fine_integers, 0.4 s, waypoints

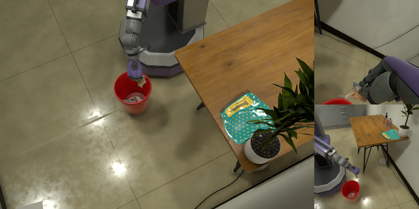R 358 459 508, -4 -1 -100, 34 94 -3, 0, tips 16 40 123, 24 49 119, 6 49 124, -8 29 64, -17 31 56. Camera 586 1191 1907, -16 -36 -92, -90 44 -2
35763,45917,50766,-5288,-30590,305,0,1552,3977,12307,2387,4932,11950,649,4928,12387,-772,2855,6430,-1698,3105,5647

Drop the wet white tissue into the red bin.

37110,40825,42456,-5165,-30693,393,0,2058,7500,10238,1898,3488,11266,400,3043,11216,-785,2859,6306,-1582,3070,5755
